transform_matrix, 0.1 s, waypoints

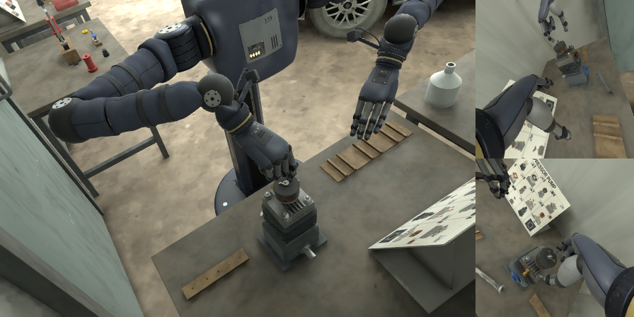R 467 -211 292, 0 0 -100, 90 43 -1, 34, tips 15 13 125, 16 80 125, 6 44 74, -10 41 66, -21 39 60. L 440 75 248, 3 -19 -98, -47 87 -18, 96, tips 15 14 122, 21 -109 123, 4 -109 124, -13 -109 121, -28 -107 100. Base. Camera 896 -456 894, -63 25 -74, 52 84 -16
right matrix: -0.433 0.902 -0.005 0.467 0.902 0.432 -0.002 -0.211 0.000 -0.005 -1.000 0.292; gripper: 0.034; thumb: 0.015 0.013 0.125; index: 0.016 0.080 0.125; middle: 0.006 0.044 0.074; ring: -0.010 0.041 0.066; little: -0.021 0.039 0.060
left matrix: -0.884 -0.466 0.035 0.440 -0.464 0.866 -0.186 0.075 0.056 -0.180 -0.982 0.248; gripper: 0.096; thumb: 0.015 0.014 0.122; index: 0.021 -0.109 0.123; middle: 0.004 -0.109 0.124; ring: -0.013 -0.109 0.121; little: -0.028 -0.107 0.100
base: 0.000 0.000 0.000

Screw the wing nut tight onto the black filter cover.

right matrix: -0.497 0.868 -0.001 0.478 0.868 0.497 -0.001 -0.191 -0.001 -0.002 -1.000 0.293; gripper: 0.033; ring: -0.010 0.040 0.066; little: -0.021 0.040 0.059
left matrix: -0.882 -0.470 0.033 0.440 -0.468 0.865 -0.182 0.076 0.057 -0.176 -0.983 0.247; thumb: 0.015 0.015 0.122; index: 0.021 -0.108 0.123; ring: -0.013 -0.110 0.121; little: -0.028 -0.108 0.100
